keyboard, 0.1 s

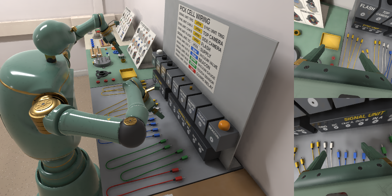R 46 628 776, 52 80 29, 42 6 -91, 110. L -184 486 1224, 48 87 14, 28 0 -96, 110. Camera 742, 0 58 81, 100 0 0

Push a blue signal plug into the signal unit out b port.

R> a4 f3 s8 k1 e3 j1
